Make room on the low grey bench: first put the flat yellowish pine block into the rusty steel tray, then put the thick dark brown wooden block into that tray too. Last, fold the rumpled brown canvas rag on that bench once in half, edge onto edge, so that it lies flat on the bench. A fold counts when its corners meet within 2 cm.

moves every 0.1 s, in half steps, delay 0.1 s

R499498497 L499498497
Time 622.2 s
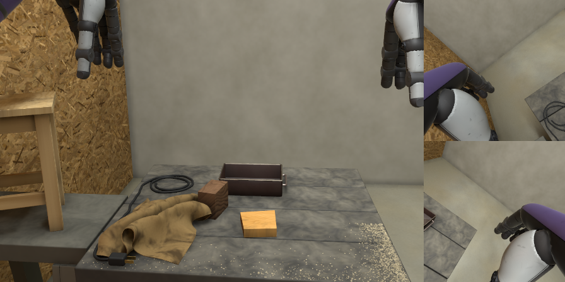C516 R596541480500600500514500599168t526482716i537682718m507683719r478684713l451681680e628519342 L435531522500600500486500401168t526518716i537318718m507317719r478316713l451319680e364530418

hold
Li501500500m501500500r500518502l500504502
Li503500500m502500500r501572488l503539511
Li504500500m503500500r503602448l510593492
Lm503500500r504582408l513603443
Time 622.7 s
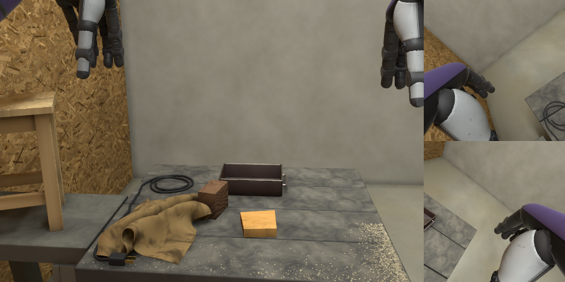C516 R596541480500600500514500599168t526482716i537682718m507683719r478684713l451681680e628519342 L435531522500600500486500401168t526518716i538318718m508317719r478349713l452333686e364530418

Lr504536428l508562421
Ll502514441
Ll500499479
Lr500500496l501500496
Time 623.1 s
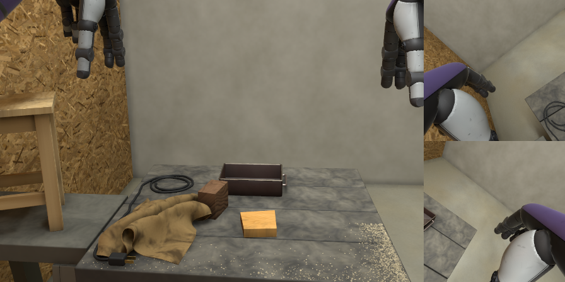C516 R596541480500600500514500599168t526482716i537682718m507683719r478684713l451681680e627519342 L435531522500600500486500401168t526519716i541318718m511317719r483431623l462433610e364530418

Lr500500496l501500497
Ri501500500m501500500r500482502l500496502 Lr500500496
Ri503500500m502500500r501428488l503461511 Lr500500497
Ri504500500m503500500r503398448l510407492 Lr500499498l500499498
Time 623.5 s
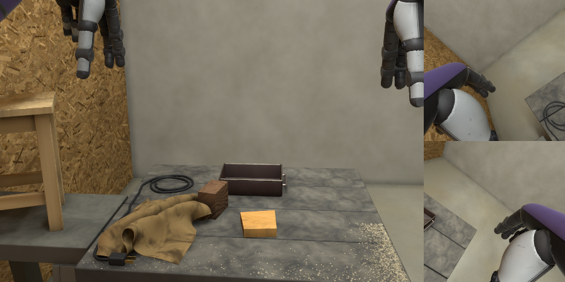C516 R596541480500600500514500599168t526482716i538682718m508683719r478670714l451676682e628519342 L435531522500600500486500401168t526519716i541318718m511317719r483431618l463433606e364530418

Rm503500500r504418408l513397443 Lr500499498
Rr503465423l508438421 Lr500499498l500499499
Rr501495462l502486441 Lr500499499
Rl500501479
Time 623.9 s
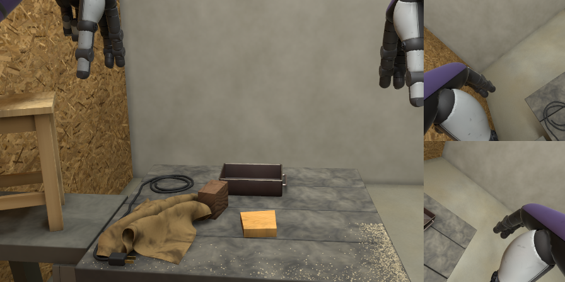C516 R596541480500600500514500599168t526481716i541682718m511683719r482570621l463565619e627519342 L435531522500600500486500401168t526519716i541318718m511317719r483430616l463432604e364530418

Rt500501500i501498501m500499500r501500497l501502491 Lt500499500i501502501m500501500
R485508494500490500500t500509502i501488501m500491500 Lt500491502i500512501m500509500
R462520488500476500500t500514502i500486501m500488500 Lt500486502i500514501m500512500
R447532486502466501500t500513501i500489500m500488500 Lt500487501i500511500m500512500
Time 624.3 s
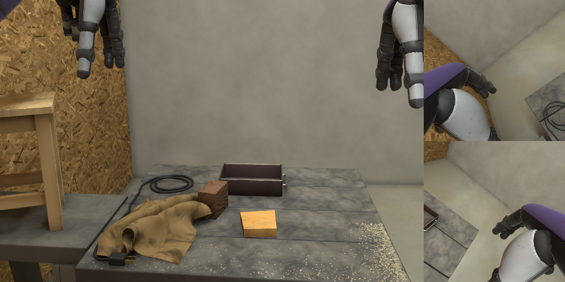C516 R594542480500600499508501600163t526486717i542673720m511677719r483570616l463568605e628519341 L435531522500600500486500401163t526514717i541327720m511323719r483430616l463432604e364530418

R444534485502464501500t500508500i500490499m500488500 Lt500492500i500510499m500512500
R442534484501464503500i500489500m500488500 Li500511500m500512500
R442532484501464503500i500489500m500488500 Li500511500m500512500
R444532485501464503500t500503498i500488500m500488500 Lt500496498i500512500m500512500
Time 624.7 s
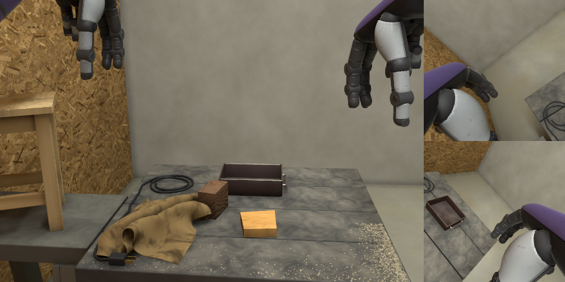C516 R581550477501600499480501598135t526498719i541658719m511661719r483570616l463568604e628520338 L435531522500600500486500401135t527502719i541342719m511339719r483430616l463432604e364530418

R444532485501464503500t500510500i500489500m500488500 Lt500490500i500511500m500512500
R444532485501464503500t500512500i500489500m500488500 Lt500488500i500511500m500512500
R441532486500464504500t500511500i500495500m500495500 Lt500489500i500512500m500512500
R441532486502466505500t500511500i500496500m500495500 Lt500489500i500512500m500512500
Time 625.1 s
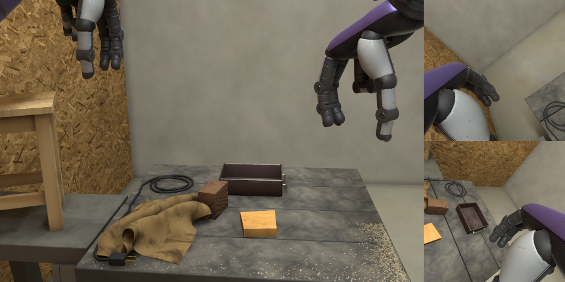C516 R569558474502600499454502589110t526509718i541644720m511645719r483570616l463568604e627521339 L435531522500600500486500401109t527491718i541357720m511355719r483430616l463432604e364530418

R444532485503466503500t500511500m500496500 Lt500489500i500512500m500512500
R442532484501464503500t500499500m500499500 Lt500489500i500512500m500512500
R442532484500464504500t500506500i500495500m500495500r500501497l500501498 Lt500489500i500512500m500512500
R442534484500464504500t500504500i500499500m500499500r500501500l501500500 Lt500489500i500512500m500512500
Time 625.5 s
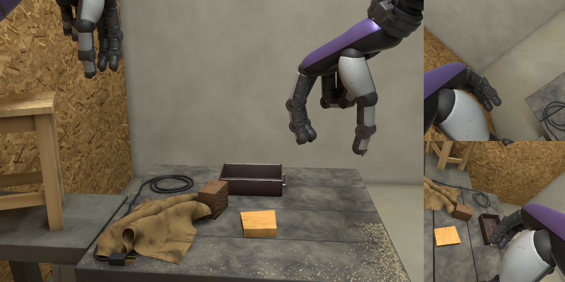C516 R557565471501600500431501572099t526516718i541641720m511642719r483570616l463568604e625522341 L435531522500600500486500401079t527477718i541373720m511371719r483430616l463432604e364530418

R444532485501466503500t500505500i500501500l500500501 Lt500489500i500512500m500512500
R441532486499466502500t500502500 Lt500489500i500506500m500511500
R439532485499464502500 Lt500488500i500506500m500505500
R444534485499464502500 Lt500488500m500504500
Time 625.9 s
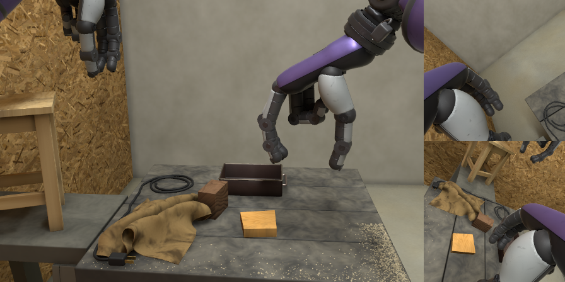C516 R544573468501600500414501550093t526522718i541641720m511641719r483571616l462568605e620524347 L435531522500600500486500401051t527463718i541386720m511387719r483430616l463432604e364530418

R444532485501466503500 Lt500488500
R444532485501466503500 Lt500497499i500502499m500503499r500500499
R441532486501466503500 Lt500490497i500506498m500506498r500499496l501499496
R443532486500466500500 Lt500498500i500501500m500501500r499500500l501500500
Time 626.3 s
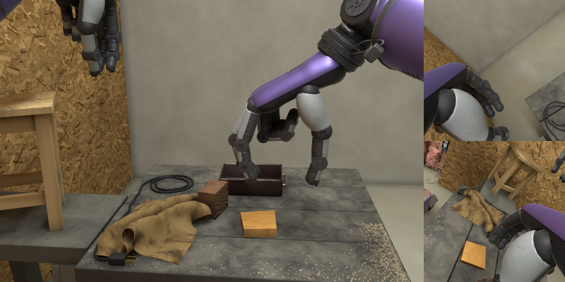C516 R532581466500600500403500525092t526522718i541641720m511641719r483571616l462568605e614527354 L435531522500600500486500401036t527452717i541390719m511390719r483430615l463432604e364530418

R442532484500464500500 Lt500490498i500503499m500503499r500500498l500500498
R459520489500474500500 Lt501486497i499505499m500505498r500500495l500499496
R481508494 Lt500502501i500498501m500498501r500500501l500500501
Lt499507503i501494502m500495502
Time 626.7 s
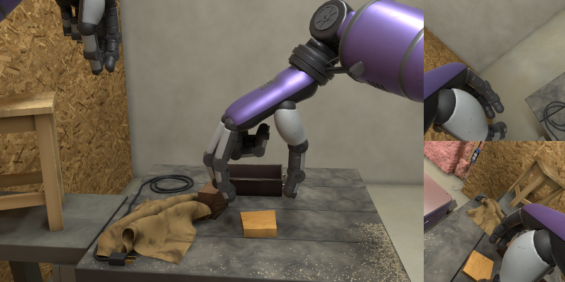C516 R522587463501600500400501503092t526523718i541641720m511641719r483571616l462568605e607528362 L435531522500600500486500401020t527440715i541395718m511394717r483430612l462431601e364530418

R503496499501502503500 Li501494501l500500503
Ll501500501
hold
hold
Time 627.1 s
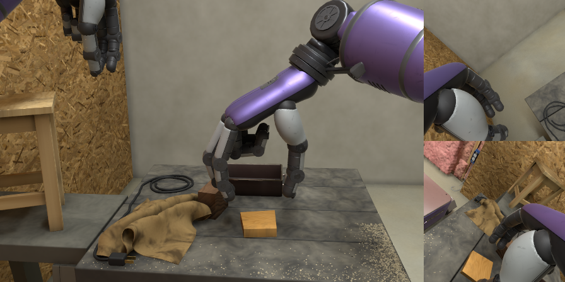C516 R522587463500600500400500503092t526523718i541641720m511641719r483571616l462568605e606528362 L435531522500600500486500401032t526448718i542389719m511390719r483430615l463431604e364530418

hold
R501496498 L500496496
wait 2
R499498497
hold
R499504497 L499496497
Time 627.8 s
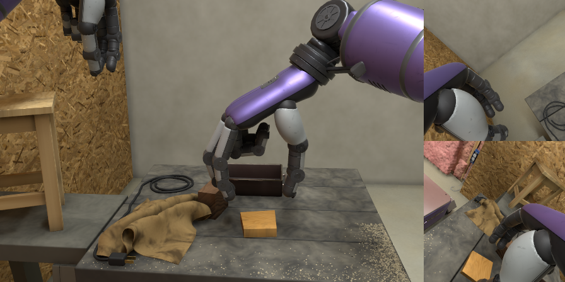C516 R522586463500600500400500503092t526523718i541641720m511641719r483571616l462568605e607528362 L435531522500600500486500401032t526448718i542389719m511389719r483430615l463431604e364530418

R501524498
R501544498
R501550498
R500542500
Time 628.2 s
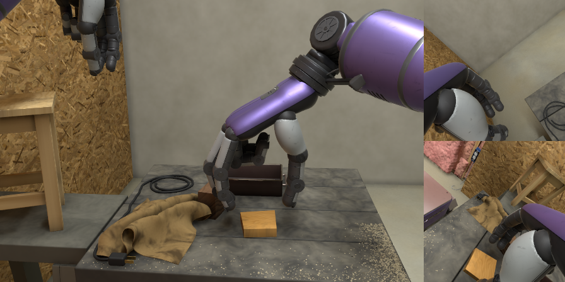C516 R522593463500600500400500503092t526523718i541641720m511641719r483571616l462568605e606529361 L435530522500600500486500401032t526448718i542389719m511389719r483430615l463431604e364530418

R500532500
R499528497
R499528497 L501498498
R499524497
